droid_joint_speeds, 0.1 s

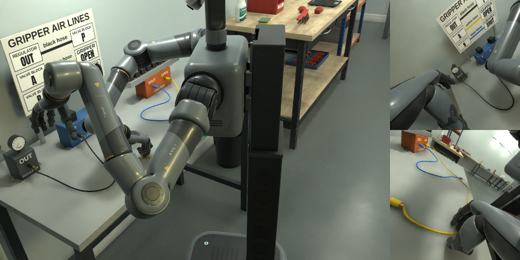R joints 85 15 -96 80 -76 101 33, 352 30 867, 7 -7 -100, -66 -75 0, 25, tips 17 25 123, 25 68 125, 6 67 124, -13 40 66. L joints 14 62 21 136 80 -99 18, 457 299 1137, 0 1 -100, -91 42 0, 96, tips 17 13 122, 29 -106 123, 6 -107 125, -18 -107 121. Torso joints 654. Base. Camera -122 1115 1687, 19 -83 -53, -98 -19 -6

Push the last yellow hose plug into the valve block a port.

[0.09, 0.08, 0.11, 0.09, 0.11, 0.09, 0.06, 0.73, 0.000, 0.000, 0.000, 0.000, 0.000, 0.000, 0.000, 0.000, 0.000, 0.000, 0.000, 0.000, 0.01, 0.01, -0.01, 0.00, 0.00, 0.00, 0.01, 0.00, 0.000, 0.000, 0.000, 0.000, 0.000, 0.000, 0.000, 0.000, 0.000, 0.000, 0.000, 0.000, 0.000, 0.000, 0.000, 0.00]
